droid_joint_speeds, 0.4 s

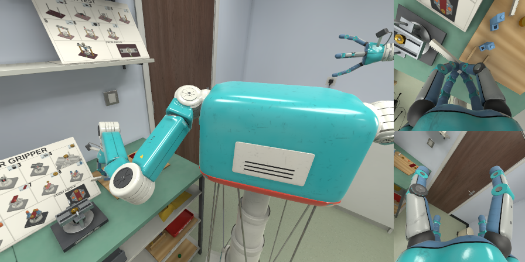R joints 43 56 20 120 -64 74 -90, 363 -236 619, 31 94 -14, 94 -33 -8, 126, tips 0 -73 123, 72 0 123, 0 72 123, -72 0 123. L joints -58 16 64 125 -131 96 5, -97 622 152, -8 22 -97, 59 80 13, 3, tips 0 8 123, 7 0 123, 0 -8 123, -9 0 123. Torso joints 588. Base. Camera -559 65 668, 85 28 -45, 31 -95 1

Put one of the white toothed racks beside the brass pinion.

[-0.01, 0.00, 0.00, 0.00, 0.00, 0.00, -0.01, 0.00, 0.000, 0.000, 0.000, 0.000, 0.000, 0.000, 0.000, 0.000, 0.000, 0.000, 0.000, 0.000, -0.09, 0.13, 0.37, -0.95, 0.50, 0.05, -0.35, 1.00, 0.000, 0.000, 0.000, 0.000, 0.000, 0.000, 0.000, 0.000, 0.000, 0.000, 0.000, 0.000, 0.002, 0.000, 0.000, 0.000]
